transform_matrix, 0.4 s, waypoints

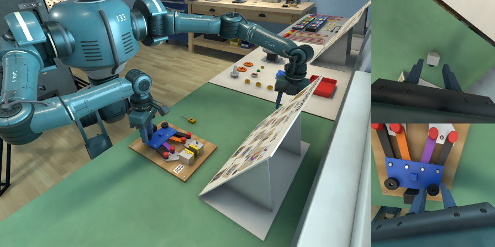R 343 -15 871, 0 0 -100, 59 -81 0, 33. L 553 494 883, 0 0 -100, 85 52 0, 44. Base. Camera 873 -245 1352, -63 48 -61, 62 79 -2
right matrix: 0.811 0.586 -0.001 0.343 0.586 -0.811 -0.003 -0.015 -0.002 0.002 -1.000 0.871; gripper: 0.033
left matrix: -0.524 0.852 -0.002 0.553 0.852 0.524 0.003 0.494 0.004 0.000 -1.000 0.883; gripper: 0.044
base: 0.000 0.000 0.000

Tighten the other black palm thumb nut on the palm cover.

right matrix: 0.036 0.999 -0.001 0.344 0.999 -0.036 -0.002 -0.015 -0.002 -0.001 -1.000 0.871
